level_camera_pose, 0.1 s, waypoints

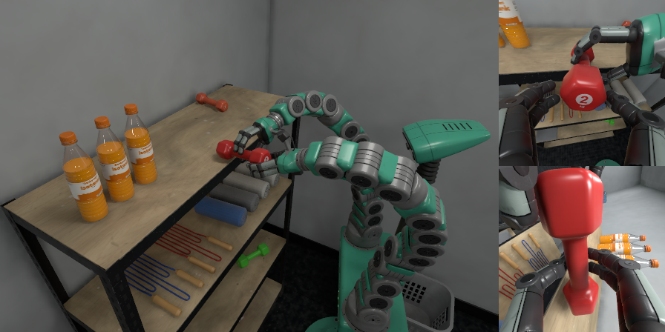R -26 514 828, -67 35 -66, -33 -93 -15, 19, tips 0 -24 146, 12 12 145, -12 14 144. L 38 516 780, -69 43 58, 64 0 76, 71, tips 0 44 145, 12 -46 147, -12 -41 147. Camera 2061, 0 56 83, 100 0 0
R494629457433535434467407485019t500500500i500500500m500500500 L509629445431543558564500576071t500500500i500500500m500500500

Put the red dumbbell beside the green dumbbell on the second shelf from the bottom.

R495626457433535434467407485005t500534484i500485493m500484493 L514629440431543558564500577087t500508500i500494500m500491500
